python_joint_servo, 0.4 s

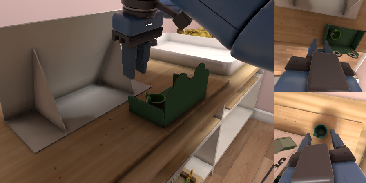R joints 18 22 67 14 -56 -26, 671 -357 80, 57 3 -82, 6 -100 0, 68. L joints -30 7 110 1 -105 8, 451 2 170, 17 -12 -98, -38 -92 4, 26. Torso joints 746. Base. Camera 277 388 333, 36 -81 -46, -92 -38 -4
right.servo_j([0.310, 0.382, 1.165, 0.251, -0.981, -0.445])
right.gripper.move(0.068)
left.servo_j([-0.515, 0.127, 1.922, 0.017, -1.838, 0.137])
left.gripper.move(0.026)
torso.move(0.746)
base.move(0.000, 0.000, 0.000)

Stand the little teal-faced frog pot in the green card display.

right.servo_j([0.296, 0.486, 0.877, 0.281, -0.800, -0.490])
right.gripper.move(0.082)
left.servo_j([-0.515, 0.126, 1.923, 0.017, -1.838, 0.137])
